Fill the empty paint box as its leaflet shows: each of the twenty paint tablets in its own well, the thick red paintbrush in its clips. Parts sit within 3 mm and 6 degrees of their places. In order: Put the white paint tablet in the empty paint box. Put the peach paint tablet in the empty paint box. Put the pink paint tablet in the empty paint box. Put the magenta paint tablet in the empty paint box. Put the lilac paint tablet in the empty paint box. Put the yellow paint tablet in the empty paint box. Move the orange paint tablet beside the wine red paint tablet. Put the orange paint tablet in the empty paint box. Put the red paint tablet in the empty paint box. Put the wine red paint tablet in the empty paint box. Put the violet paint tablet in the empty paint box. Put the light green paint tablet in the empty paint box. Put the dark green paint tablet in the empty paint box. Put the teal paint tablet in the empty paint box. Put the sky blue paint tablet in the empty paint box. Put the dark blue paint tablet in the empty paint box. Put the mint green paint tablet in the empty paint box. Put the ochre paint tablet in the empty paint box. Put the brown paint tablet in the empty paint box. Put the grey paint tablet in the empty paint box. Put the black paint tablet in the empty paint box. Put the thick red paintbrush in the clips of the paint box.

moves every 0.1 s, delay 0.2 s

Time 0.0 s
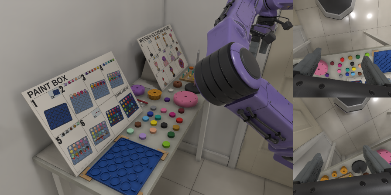C530 R622579479500600500425500433094e706528471 L569575415500600500425500433094e537540340

hold
R500498500 L500498500
R500494500e500494500 L500494500e500494500
R500488500e500487500 L500488500e500488500
R500481500e500480500 L500481500e500480500
R500476500e500477500 L500476500e500476500
R500470500e500474498 L500470500e502473500
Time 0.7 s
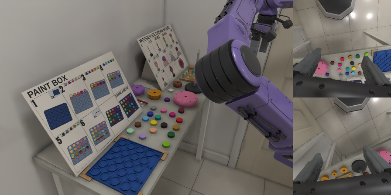C530 R622577479500600500425500433094e706526470 L569573415500600500425500433094e537538340

R500470499e500474498 L500470500e502474500
R500474500e500475499 L500474500e500476500
R500476500e500476500 L500476500e499476500
R500476500e500476500 L500476500e500476500
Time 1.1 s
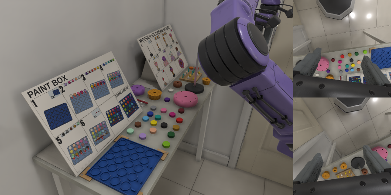C530 R622567479500600500425500433094e705517470 L569563415500600500425500433094e537529340

R500475500e500476500 L500475500e500476500
R500476500e500476500 L500476500e500476500
R500476500e500476500 L500476500e500476500
R500476500e500476500 L500476500e500476500
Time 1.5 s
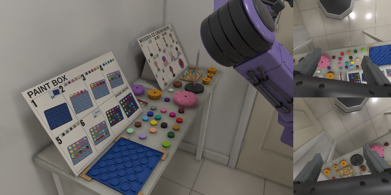C530 R622558479500600500425500433094e705508470 L569554415500600500425500433094e537520340

R500477500e500476500 L500477500e500476500
R500476500e500476500 L500476500e500476500
R500476500e500476500 L500477499e500476500
R500476500e500476500 L500476499e500476500
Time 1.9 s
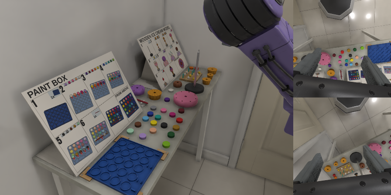C530 R622549479500600500425500433094e705500470 L569545415500600500425500433094e537511340

R500476500e500476500 L500476500e500476500
R500476500e500476500 L500476500e500476500
R500477500e501477501 L500477500e499476500
R500481500e501477502 L500481500e498478500
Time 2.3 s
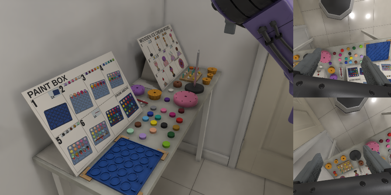C530 R622541479500600500425500433094e705491470 L569536415500600500425500433094e537502340

R500488499e501483503 L500487500e498483500
hold
hold
R500499500
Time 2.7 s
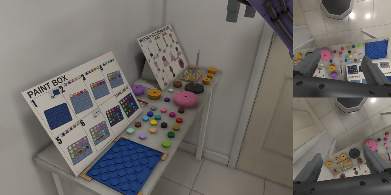C530 R622533479500600500425500433094e706483470 L569529415500600500425500433094e537494340

hold
hold
hold
B501500500
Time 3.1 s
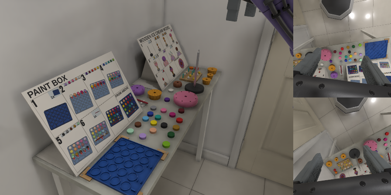C530 R622533479500600500425500433094e706482471 L569529415500600500425500433094e537494340

B510500503
B524500507
B539500512
B550501516
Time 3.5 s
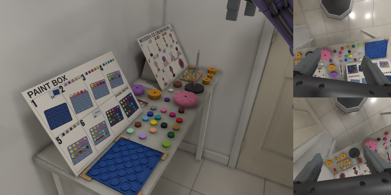C530 R621533479499600500426500433094e704482472 L568528415500600500426500433094e536494340

L495502505 B558501518
B559501517
B554501515
B543501514
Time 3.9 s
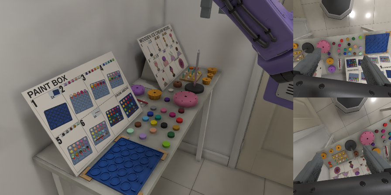C530 R600533495500600500429500430094e687482488 L551529428500600500429500430094e525493350

B530500509
R504498497 B514500503
hold
hold
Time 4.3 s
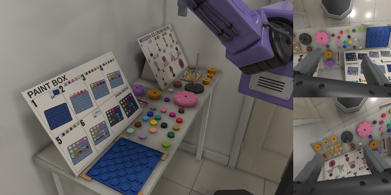C530 R584534506500600500431500427094e670482503 L537529437501600500431500427094e513493359

hold
hold
hold
hold
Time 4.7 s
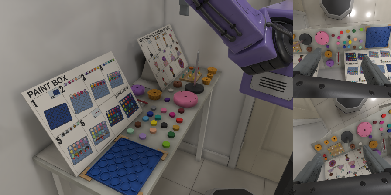C530 R586533504500600500431500427094e670482504 L539529436500600500431500427094e512493359

hold
hold
L500503502500496500500
L497508507500492500500
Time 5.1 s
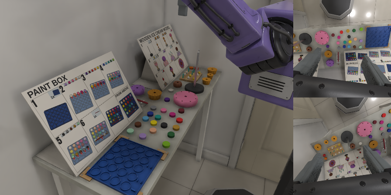C530 R585533505500600500431500427094e670482504 L538529437500600500431500427094e512493359

L496513511500489500500
L496514514500488500494
L497517515500487500500
L497519518500485500495
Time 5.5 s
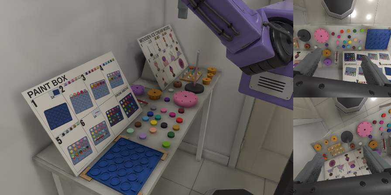C530 R585533505500600500431500427094e670482504 L538532439500600500439500421094e512494361

L496522521500485500500
L495524525501484500496
L496527528501484500500
L497528530501483500495
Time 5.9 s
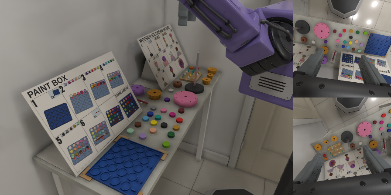C530 R586533505500600500431500427094e670482504 L536539446500600499454499411079e510495366

L497528531500482500500
L497528531501482500496
L498529532501481500500
L500530533501481500495
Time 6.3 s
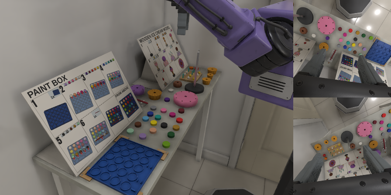C530 R585533505500600500431500427094e670482504 L535549457500600499475499403070e509496376

L501531535501481500500
L501532536501481500496
L500533537501481500500
L500533536501481500495
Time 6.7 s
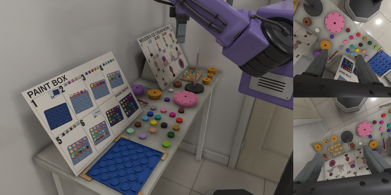C530 R585533505500600500431500427094e670482504 L535561469501600500499500400061e508499388

L500533534501481500500
L501534531501481501496
L500534530501481501500
L499533529501481500495
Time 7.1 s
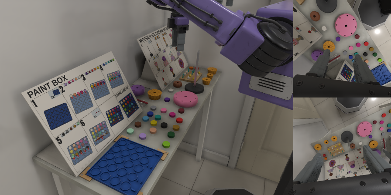C530 R585533505500600500431500427094e670482504 L535573482501600500523500403052e510505401

L498531527501482500500
L498531526501482500496
L499530524501483500500
L500528522501483500495
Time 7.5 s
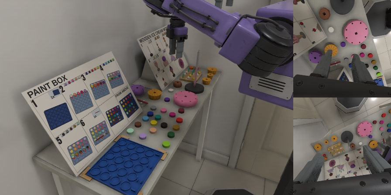C530 R586533505500600500431500427094e670482504 L535585492500600500545500411043e512512412

L501526520501484501500
L501524517501485501500
L501521514501486500500
L500519512500487500500
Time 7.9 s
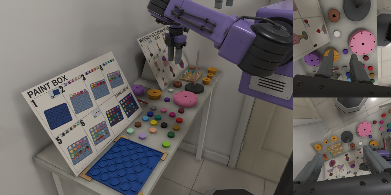C530 R585533505500600500431500427094e670482504 L535595500500600500563500423038e516520420

L500516510500488500500
L501514507500489500503
L501508504501493500500
L500503502501497500495
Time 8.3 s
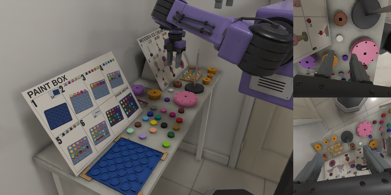C530 R585533505500600500431500427094e670482504 L535602505500600500575500434038e519525425

hold
hold
hold
hold
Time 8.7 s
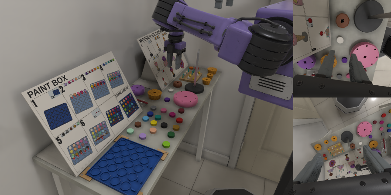C530 R586533505500600500431500427094e670482504 L535604505500600500578500437036e519527426

hold
L501506501
L501512502
L501520502
L501525503
L500531504
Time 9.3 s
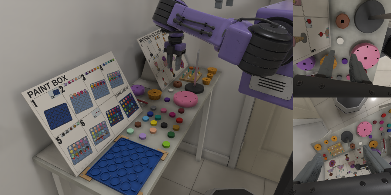C530 R586533505500600500431500427094e670482504 L535606506500600500578500437036e520528426

L500535504
L499536503
L500534502
L501532503
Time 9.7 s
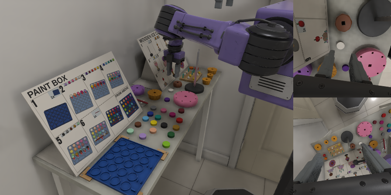C530 R586533505500600500431500427094e670482504 L535618507500600500578500437036e521534429

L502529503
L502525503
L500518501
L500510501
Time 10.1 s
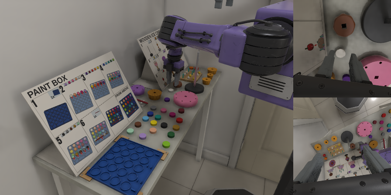C530 R585533505500600500431500427094e670482504 L536629508500600500578500437036e524542431

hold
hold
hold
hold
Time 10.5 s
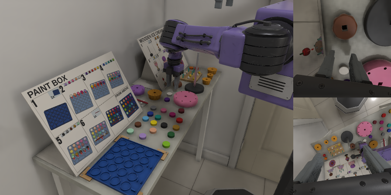C530 R585533505500600500431500427094e670482504 L536633509500600500578500437036e525546432

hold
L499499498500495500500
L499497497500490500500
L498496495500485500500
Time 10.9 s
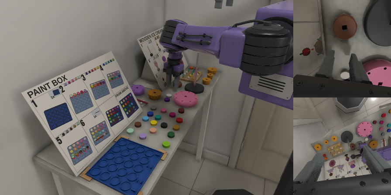C530 R586533505500600500431500427094e670482504 L536633509500600500578500438036e525546432

L498495493500483500500
L496496491500481500500
L495496489500480500500
L495497488500479500500
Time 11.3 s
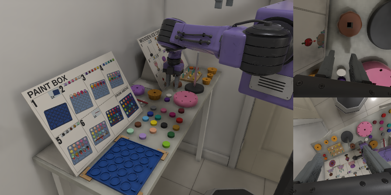C530 R586533505500600500431500427094e670482504 L535632507500600501588500453036e523544430

L495497487499479500503
L494497487499478500500
L494498486500478500496
L494500486500478500500
